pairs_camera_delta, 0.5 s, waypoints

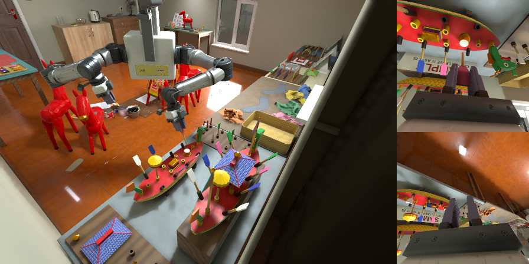R -439 -161 940, 19 67 71, -20 -69 70, 20. L -89 -22 949, 27 88 40, 59 -48 65, 23. Base. Camera 1552, 4 -79 -62

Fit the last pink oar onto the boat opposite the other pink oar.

R: position x=+0 y=+1 z=+0 rotation rx=+0.0 ry=-0.2 rz=-0.4 grip=+1 | L: position x=-95 y=+17 z=+11 rotation rx=-3.0 ry=+2.3 rz=-3.2 grip=-23 | base forward=+0 left=+0 turn_left=+0.0
